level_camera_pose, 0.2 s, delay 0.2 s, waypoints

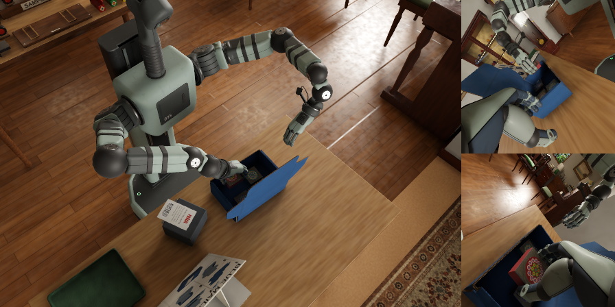R 19 1129 624, 2 100 -6, 80 2 60, 53, tips 13 6 105, 18 71 105, 4 71 105, -10 72 102. L 240 1099 782, -6 100 -6, 68 9 73, 44, tips 13 -10 104, 18 -68 105, 4 -67 105, -11 -68 102. Base. Camera 2017, 1 84 54, 100 -1 0
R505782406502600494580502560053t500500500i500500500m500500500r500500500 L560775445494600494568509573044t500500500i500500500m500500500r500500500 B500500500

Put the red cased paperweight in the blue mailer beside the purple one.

R508791407502600494580502560038t500520498i500487499m500494499r500497500 Lr500499500
